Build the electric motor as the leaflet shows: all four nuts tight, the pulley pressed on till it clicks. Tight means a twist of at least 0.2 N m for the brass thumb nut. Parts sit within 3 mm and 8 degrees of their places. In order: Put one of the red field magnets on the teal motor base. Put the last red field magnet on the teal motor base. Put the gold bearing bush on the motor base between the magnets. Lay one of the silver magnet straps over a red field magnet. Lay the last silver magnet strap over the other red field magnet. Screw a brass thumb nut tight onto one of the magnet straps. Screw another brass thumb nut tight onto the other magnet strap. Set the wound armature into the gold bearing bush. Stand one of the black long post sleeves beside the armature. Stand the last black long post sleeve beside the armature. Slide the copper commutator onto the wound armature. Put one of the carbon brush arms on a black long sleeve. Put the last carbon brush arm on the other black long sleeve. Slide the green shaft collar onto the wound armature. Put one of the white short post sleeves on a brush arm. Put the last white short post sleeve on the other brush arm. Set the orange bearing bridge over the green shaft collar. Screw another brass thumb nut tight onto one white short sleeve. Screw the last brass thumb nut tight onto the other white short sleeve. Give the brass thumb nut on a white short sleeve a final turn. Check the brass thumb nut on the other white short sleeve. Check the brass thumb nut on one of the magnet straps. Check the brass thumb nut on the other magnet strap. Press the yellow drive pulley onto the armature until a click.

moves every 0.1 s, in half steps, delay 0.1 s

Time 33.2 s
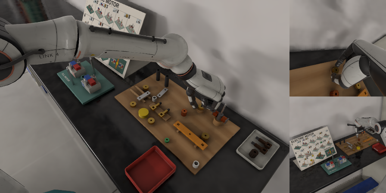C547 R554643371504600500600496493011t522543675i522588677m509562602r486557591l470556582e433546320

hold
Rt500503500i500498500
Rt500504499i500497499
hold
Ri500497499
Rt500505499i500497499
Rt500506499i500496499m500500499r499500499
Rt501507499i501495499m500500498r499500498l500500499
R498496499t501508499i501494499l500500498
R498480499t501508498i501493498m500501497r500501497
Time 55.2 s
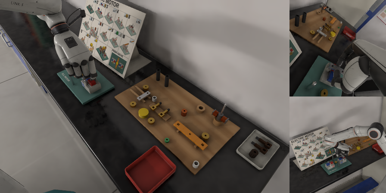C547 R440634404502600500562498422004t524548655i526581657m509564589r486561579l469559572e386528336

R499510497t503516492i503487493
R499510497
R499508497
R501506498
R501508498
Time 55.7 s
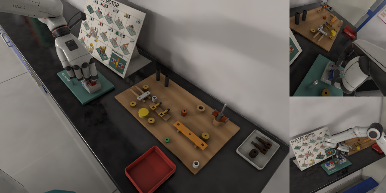C547 R440637404502600500562498422003t525548654i527581657m509564589r486561579l469559572e386528337

R502506497
R502502497
R501498498
hold
hold
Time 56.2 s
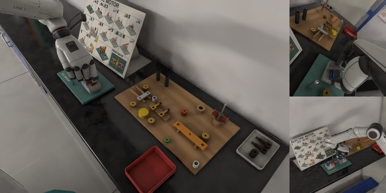C547 R440638404502600500562498422003t525548654i527582657m509564589r486561579l469559572e386529338

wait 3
Rt502510495i501491496
Rt500502499i500498499
Rt500499500i500501500
Rt500498500i500502500
Rt500497500i500503500
Rt500497500i500503500
R500498496t500494500i499507500m500499504r500499502l500499502
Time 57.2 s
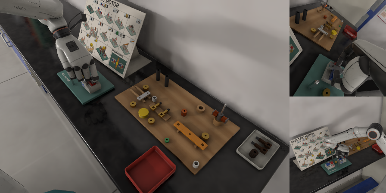C547 R440638404502600500562498422006t524546654i527583657m509564589r486561579l469559572e387529338

R500494496t500496500m500498509r500500505l501496504
R499480497t500498500i498505500m500497511r500498506l500499506
R499464497m500499510r500497510l501499504
R499454497m500500507l501499508
R501456498r499500504
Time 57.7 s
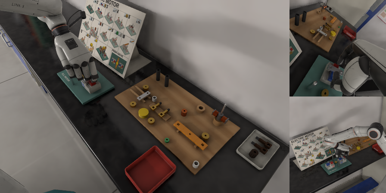C547 R440634404503600500562498422013t524542654i525591657m509561600r486559586l469557578e386527336

R501470498m500500503r500500503
Rl500500502
Rr500499502
Rr500499501
hold
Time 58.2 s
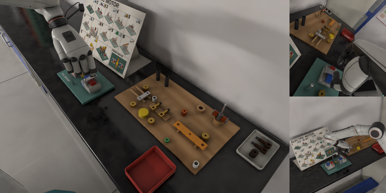C547 R440628404502600500562498422013t524542654i525591657m509561605r486558593l470555584e386526334

Rt500496506i498506508
Rt500481518i496523519
Rt501459522i496543520
Rt499454515i499543511
Rt498464504
Rt497482498i501514497
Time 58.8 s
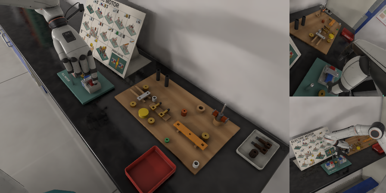C547 R440628404502600500562498422073t524504678i520634679m509561605r486557593l470555584e386526334

Rt498492498
hold
hold
R520496494t500508501i500490502
R545490486t500511501i500484502
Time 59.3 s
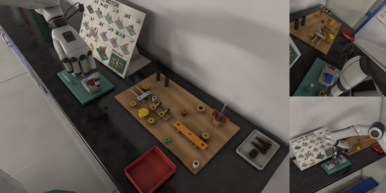C547 R440628404502600500562498422099t521485675i521648676m509561605r486557593l470555584e386526334

R573486478499498502500t500512501i500482502
R596482471t500512500i500487500
R615480469498498499500t500512500i500488500
R621478466498498499500t500512500i500489500
R619482466498498499500t500512500i500488500
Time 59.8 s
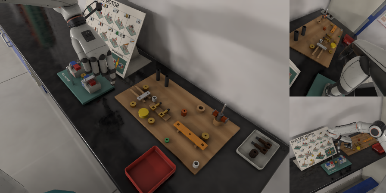C547 R462624398501600499564498423069t521503677i521625678m509561605r486557593l470555584e393527333

R616488467498496499500t500511500i500488500
R601500472t500510500i500488500
R587510475t500510500i500488500
R567526481t500510500i500488500
R546538487500498496500t500510500i500488500
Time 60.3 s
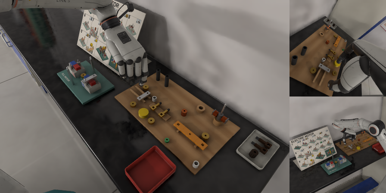C547 R491623391500600497565498424043t522520677i521606678m509561605r486557593l470555584e406533333

R523544493t500510500i500495500
R506538499499500497500t500511500i500494500
R498524499t500511500
Rt500502499i500494499
Rt500509498i501487497m500500497r500501497l501500497
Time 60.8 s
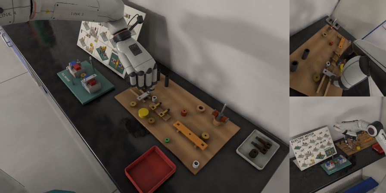C547 R498633389501600497565497424021t522536677i522595678m509561605r486557593l470555584e410537335

Rt500503500i500499500m500501500r500500501l501500500
Rt501508499i501494499m500501499r500500499l500500499
Rt500497501i499506501m500500502r500500502l500500502
Rt499498501
R497498501t499497501
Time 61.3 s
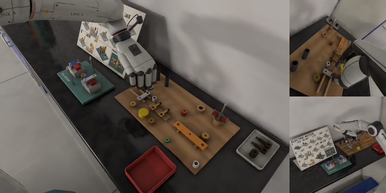C547 R498633389502600497565496424011t522543676i522587677m509562604r486557593l470555584e410537335

hold
hold
hold
R499512497t500503500
R498528496t501508498i501496499m500500498r500500498l500500498
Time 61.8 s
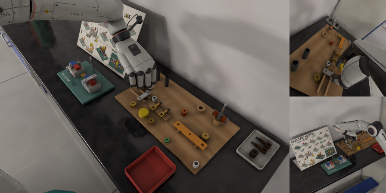C547 R498633389502600497565496425016t521540677i522592678m509562606r486557594l470555585e410537335

R498544496t500503500i500501500m499500500r499500500l501500500
R498548496t500506499i500496499m500500498r500500498l500500498
R499540497t501508498i501492498m500500495r500500496l501501496
R499526497t501511497i501489497m500500495
R499512497t499494501i499504501m500500502r500500502l500500502
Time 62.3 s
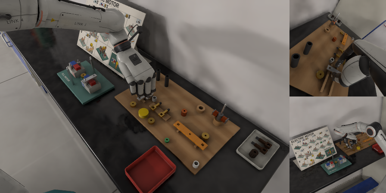C547 R497644389502600497565496424005t522548675i522587676m509562603r486557591l470556582e412540337

Rt499490502i498507502m500500503r500500503l500500503
Rt499489503i498508503m500500503
R498500499t500496501i499503501m499500502r500500502l500500501
R498496499t500496500i500502500
R498486499t500496500
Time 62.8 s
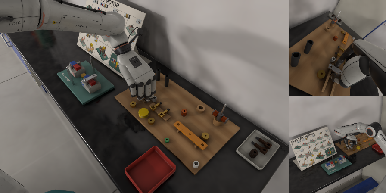C547 R498645389502600497565497424014t521542677i521593679m509562604r486557593l470556584e412540338

R498472499t500497500
R498454499t501500500
R498448499t500501500
R500452500
R498468499t500501500
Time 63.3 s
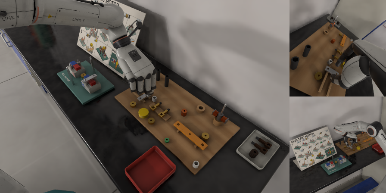C547 R497637389502600497565497425017t521539677i522593678m509562606r486557594l469556584e411538336

R499486497
R499494497
hold
hold
R499512497t500502500i500499500
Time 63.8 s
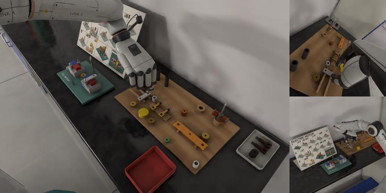C547 R497633389502600497565496425016t521540677i522593678m509562606r486557594l469556584e410537335

R500528496t501508498i501493498m500500497r500500498l501500499
R500544496t500503500i500498500m500500499r500500499l501500500
R500548496501502498500t500508498i500493498m500500497r500500497l501500498
R499540497t499498501i499502501m500500501r500500501l500500501
R498526499t499497501i499502501m500500502
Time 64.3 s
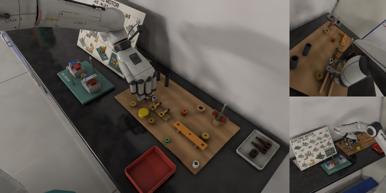C547 R498643388502600497565496424007t522547675i522587677m509562603r486557592l470556583e411539337

R498514499
hold
Rt501498500
hold
Rt500502500i500496500
Rt500504500i500494500
Ri501494500
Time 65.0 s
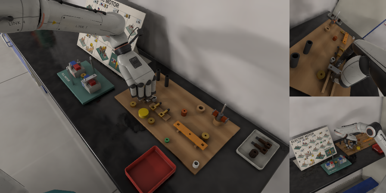C547 R498645388502600497565496424012t521543676i522590678m509562606r486557594l470556584e412540338

Rt500504500i501494500
Rt500504500i501494500
Ri500496500
Rt500504499i500495498m500500499r500500499
Rt501510497i502488496m500500496r500500496l500500497
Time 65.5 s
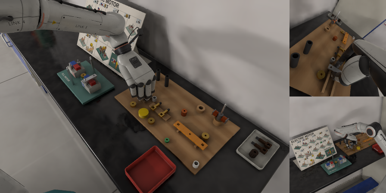C547 R498645388502600497565496424004t521547677i523583679m509562606r486557594l470556584e412540338

Rt502517494i503482493m500499495l501500496
Rt502519494m500500495r500500496l501501496
R499494497t502520494i503481493m500500495r500500496l501501496
R498476499m500500495r500500496
R491456504i503482494m500500496r500501496l501501497
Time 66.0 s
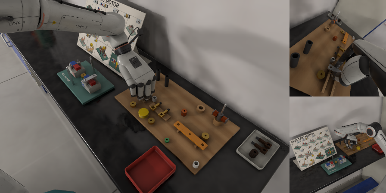C547 R498645388502600497565496424003t521548676i523581678m509562600r486557589l470557580e412540338

R470440514t502519494m500500496r500501496l500501497
R446434525m500500496r499501496l500501497
R422436541
R403444552m500500496r499501497l500501497
R393458557
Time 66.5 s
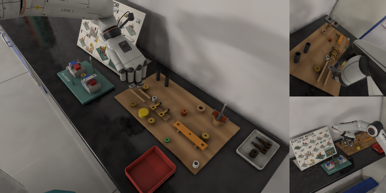C547 R487630394503600498565496424003t521548676i523581678m509562594r486558583l470558575e405534336

R388464561m500501497r500502498l500501498
R390472558
R386472560m500501498r500502499
R387472559
R390472558
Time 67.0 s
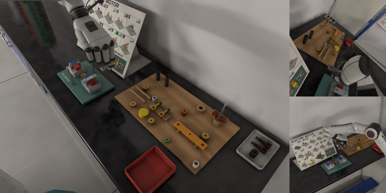C547 R457621410503600497565495424003t521548676i523581678m509563590r486560580l469559573e393533340

R386476560
R386482560
R396496555
R410512549
R431534537
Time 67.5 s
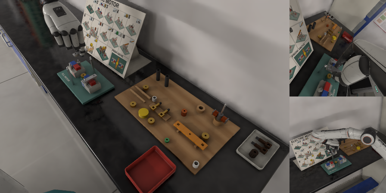C547 R428615426504600497565495424003t521548676i523581678m509564589r486560580l469559573e382538349

R457552523
R480554509
R494544501
R501522498
R502506497
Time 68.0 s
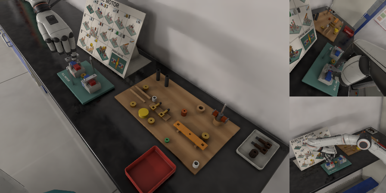C547 R417627432503600496565495424003t521548676i523581678m509564589r486560580l469559573e378545355

hold
hold
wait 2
R502498497
R505498496
hold
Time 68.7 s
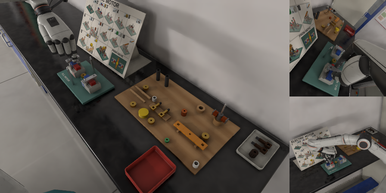C547 R417628432502600497565496424003t521548676i523581678m509564589r486560580l469559573e378545355

hold
hold
R499498497
R500502496501502498500
R499504494501504498500
R500506496
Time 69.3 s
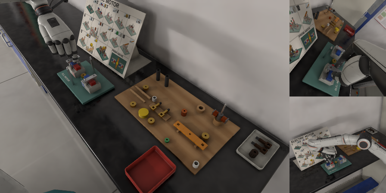C547 R417629432503600497564496423003t521548676i523581678m509564589r486560580l469559573e378544355

R501508498
R501508498
R499508497
R500508496
R500508496
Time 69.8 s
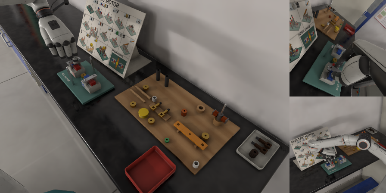C547 R417631432503600497563496423003t521548676i523581678m509564589r486560580l469559573e378545355

R501508498
R501508498
R501498498
R500498496
hold
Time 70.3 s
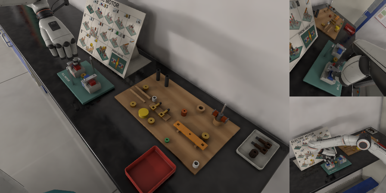C547 R417632432503600497563496423003t521549676i522582679m509564589r486560580l469559573e378545356

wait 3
Rt502515495i503483494
Rt501506498i501493498
Rt500499500i500501500
Rt500499500
Rt500499500i500502500
